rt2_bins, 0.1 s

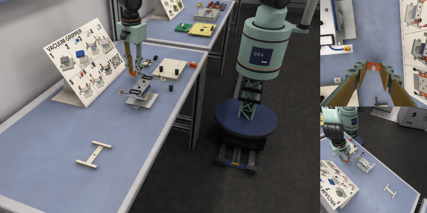R 742 -595 63, 0 0 -100, -21 -98 0, 39. Base. Camera 1777 -49 682, -75 -29 -59, -36 93 0

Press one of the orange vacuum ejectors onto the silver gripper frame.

0 128 128 128 128 128 128 255 128 128 128
